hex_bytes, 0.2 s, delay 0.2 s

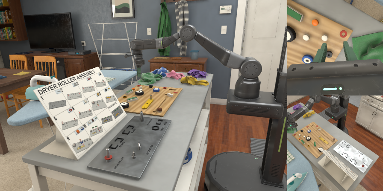R -49 378 1564, 1 100 0, -15 0 99, 42. Base. Camera 484, -1 33 94, 100 4 0

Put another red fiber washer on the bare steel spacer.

80D82A8BA8008008009E7800800800
